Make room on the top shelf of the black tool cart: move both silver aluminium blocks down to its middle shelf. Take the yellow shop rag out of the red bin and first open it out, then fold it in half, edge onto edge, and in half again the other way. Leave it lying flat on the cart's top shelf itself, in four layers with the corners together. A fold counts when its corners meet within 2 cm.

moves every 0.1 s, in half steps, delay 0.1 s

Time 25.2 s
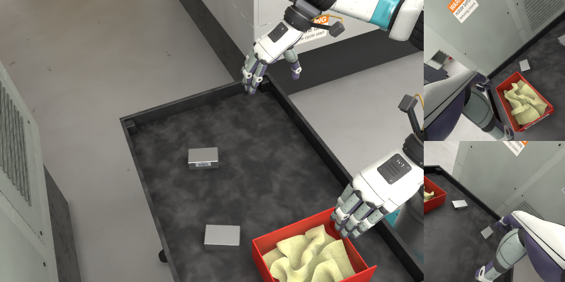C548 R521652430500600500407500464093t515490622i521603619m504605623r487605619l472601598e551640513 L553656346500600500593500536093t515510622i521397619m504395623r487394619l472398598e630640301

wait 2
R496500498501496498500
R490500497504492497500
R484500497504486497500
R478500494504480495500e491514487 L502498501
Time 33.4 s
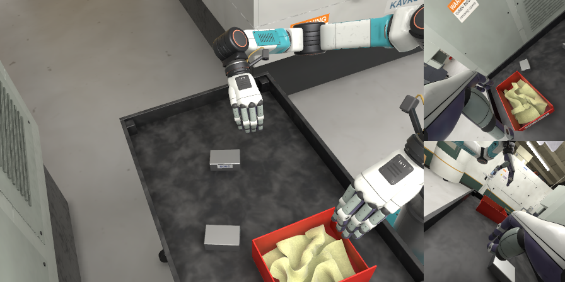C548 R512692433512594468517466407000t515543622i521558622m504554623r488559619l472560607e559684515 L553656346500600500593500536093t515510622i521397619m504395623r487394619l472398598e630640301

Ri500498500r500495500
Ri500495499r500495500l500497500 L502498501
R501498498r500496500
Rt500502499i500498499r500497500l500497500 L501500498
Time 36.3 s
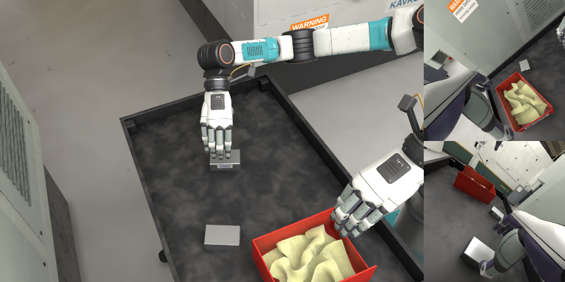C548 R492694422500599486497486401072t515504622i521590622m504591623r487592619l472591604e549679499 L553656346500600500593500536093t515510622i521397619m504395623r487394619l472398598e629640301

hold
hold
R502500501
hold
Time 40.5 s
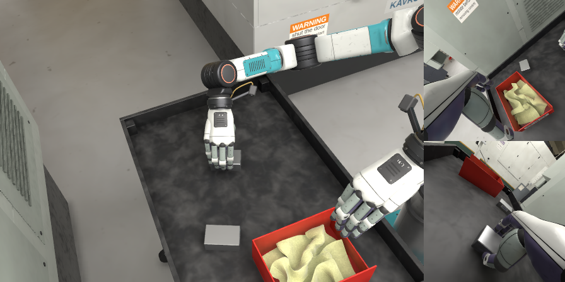C548 R493710422499599487497487401044t517519622i520578623m504577623r487577619l472575608e552686500 L553656346500600500593500536093t515510622i521397619m504395623r487394619l472398598e630640301

hold
R502494501
R504476500
R507454504t501538485
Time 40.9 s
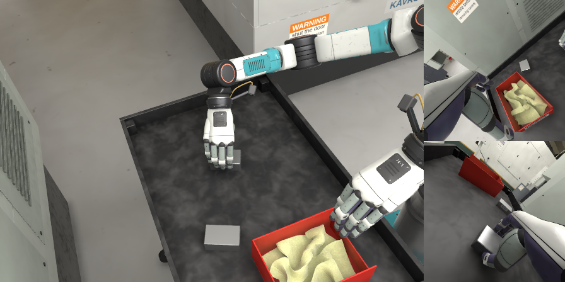C548 R493708422500599487497487401044t517518622i521577623m504577623r488577619l472573607e552685500 L552656346500600500593500536093t515510622i521397619m504395623r487394619l472398598e629640301

R515434510500498500500e493470514
R526426519500494500500
R547440536501488498500
R565460554501482498500
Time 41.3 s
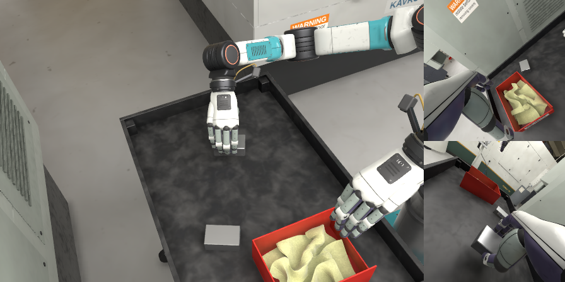C548 R499694427500599487502487401044t516518622i521577623m504577623r488577619l472573607e552680506 L553656346500600500593500536093t515510622i521397619m504395623r487394619l472398598e630640301

R578476565501478498500
R582486569501476498500
R583490567502476496500
R583490567502476496500
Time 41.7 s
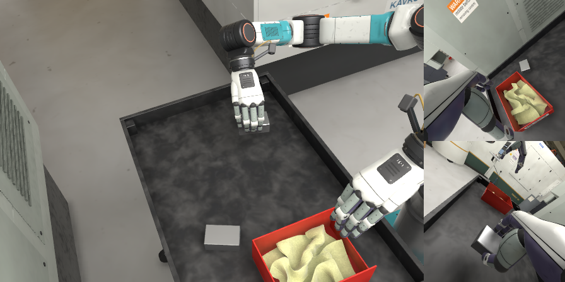C548 R516691442503599488518488402044t516518622i521577623m504577623r488577619l472573607e561678521 L553656346500600500593500536093t515510622i521397619m504395623r487394619l472398598e630640301

R582490569502474496500e549474568
R582492569502474496500t500538485m501486496
R582492569502476496500
R582492569504476497500
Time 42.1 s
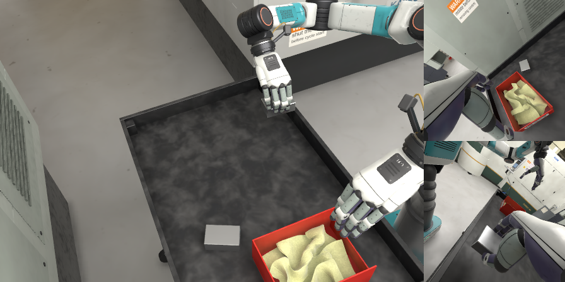C548 R534690457507599490536489407044t515518622i521577623m504577623r488577619l472573607e573671536 L553656346500600500593500536093t515510622i521397619m504395623r487394619l472398598e630640301

R583500567503478499500
R583512563501482498500
R578536549504488497500e581346548
R569560532504498500500e558366517
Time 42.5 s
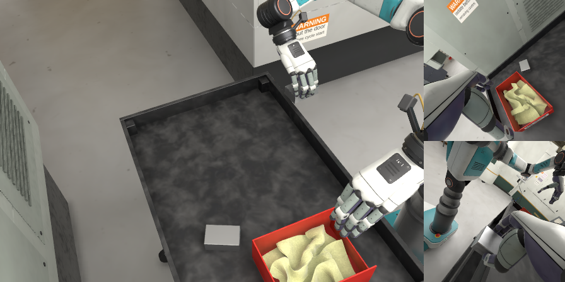C548 R552693470508599494548490413044t515518622i521577623m504577623r488577619l472573607e590646549 L553656346500600500593500536093t515510622i521397619m504395623r487394619l472398598e630640301

R551582514502508501500e534424503
R534594499502516501500
R524600487504520502500
R516600481503522504500
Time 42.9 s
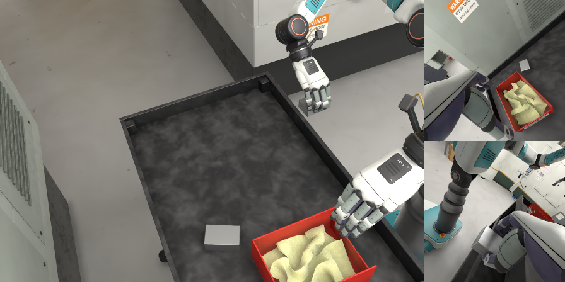C548 R561714470507600495539493408044t515518622i521577623m504577623r488577619l472573607e593638550 L553656346500600500593500536093t515510622i521397619m504395623r487394619l472398598e630640301

R515600478503524504500
R515600478503524504500
R515600478503522504500
R513598478502522505500
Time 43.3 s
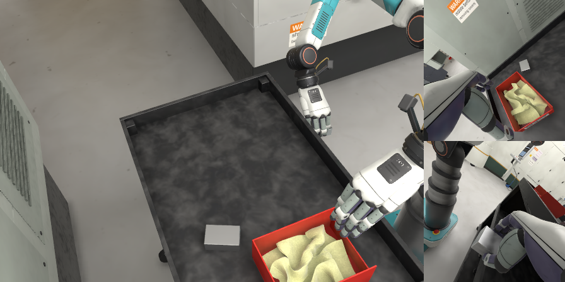C548 R564737466504600496522496403044t515518622i521577623m504577623r488577619l472573607e590650550 L553656346500600500593500536093t515510622i521397619m504395623r487394619l472398598e630640301

R506598474499526506500
R497594470496532505500
R481580466490536506500
R465564463487540509500
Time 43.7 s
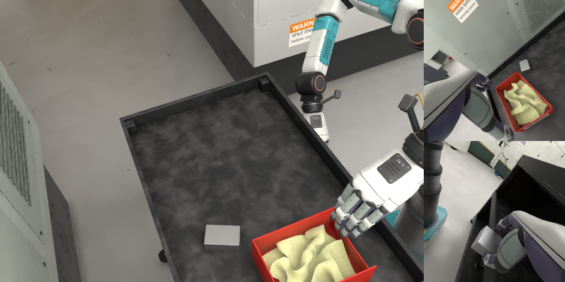C548 R563758459500600493499493400044t515518622i521577623m504577623r488577619l472573607e589668548 L553656346500600500593500536093t515510622i521397619m504395623r487394619l472398598e630640301

R451544463482542509500
R443528461480540508500
R437516460480538510500t503539485i500479497m501485496r499495500
R434510461477538511500
